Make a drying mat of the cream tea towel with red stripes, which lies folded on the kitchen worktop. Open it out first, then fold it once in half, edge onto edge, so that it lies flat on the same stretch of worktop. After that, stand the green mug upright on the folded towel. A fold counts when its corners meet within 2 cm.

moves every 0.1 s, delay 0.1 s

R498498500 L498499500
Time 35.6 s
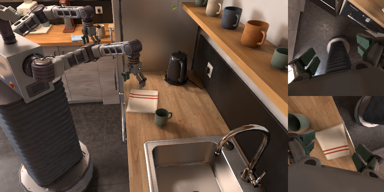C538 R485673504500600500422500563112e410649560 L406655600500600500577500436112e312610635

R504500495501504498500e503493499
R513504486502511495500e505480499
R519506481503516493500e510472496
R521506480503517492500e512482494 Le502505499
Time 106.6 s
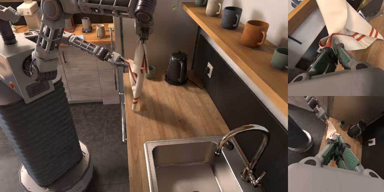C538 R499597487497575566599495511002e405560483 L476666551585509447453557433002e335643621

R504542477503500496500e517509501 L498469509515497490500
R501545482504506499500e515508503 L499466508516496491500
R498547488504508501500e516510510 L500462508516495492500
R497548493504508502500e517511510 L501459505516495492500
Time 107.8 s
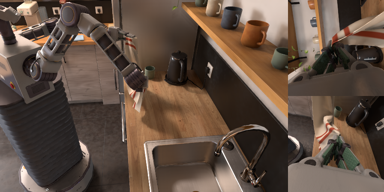C538 R498657479516562577599494485002e420570489 L481619555595507470488598484002e336625618

R489525519503506501500 L503464491505497498500e505469479
R489522519503505501500 L503467493505497499500e504472478
R490519518503505501500 L502469493504498499500
R491517515503505501500 L501472494503498499500
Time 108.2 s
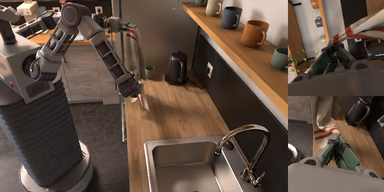C538 R494670487522557579597496475002e420570490 L484604552597507475491599493002e337611610

R491514514502504500500 L501475494503498499500
R492513512502503500500 L501478494503498499500
R493511511502503500500 L500481494503499499500
R494509509502503500500 L500483496502499499500
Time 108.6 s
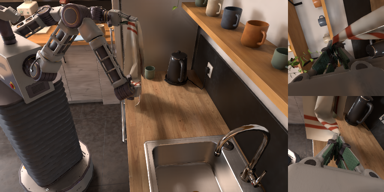C538 R491678494527555579595498469002e421571490 L485593549597507478492600497002e337603603

R495507508 L499486497502499499500
R495506506501502501500 L499487497502499499500
R495505506501502501500 L499488498502499499500
R495505506501502500500 L499489497
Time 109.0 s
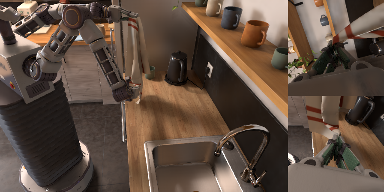C538 R489682497529553580594500466002e422571489 L486587547598507479493600500002e338599598

R496503504 L498492497501499499500
hold
hold
hold
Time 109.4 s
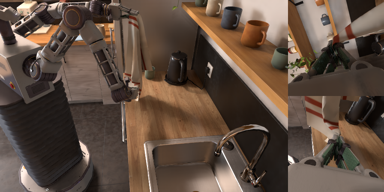C538 R488684499531552580593500464002e422572489 L487585547598507481494600501002e338598596

hold
hold
R499498500
R500498500 L496499500
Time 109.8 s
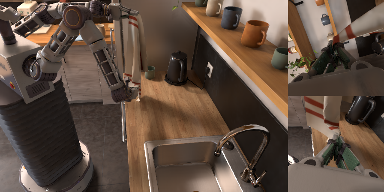C538 R488684499530552580593500464002e422572489 L487585547598506481494600501002e338598596

hold
hold
hold
hold
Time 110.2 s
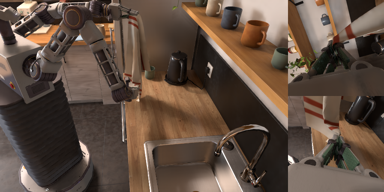C538 R488684499530552580593500464002e422572489 L487585547598507481494600501002e338598597

hold
hold
hold
hold
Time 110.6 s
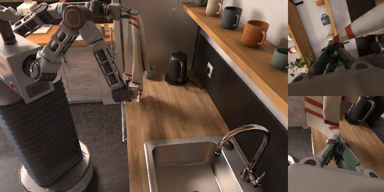C538 R488684499530552580593500464002e422572489 L487585547598507481494600501002e338598597

hold
hold
hold
hold
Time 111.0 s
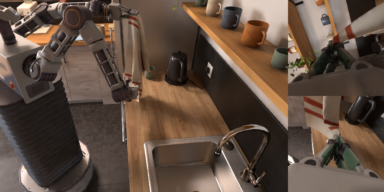C538 R488684499530552580593500464002e422572489 L487585547598507481494600501002e338598597

hold
hold
hold
hold
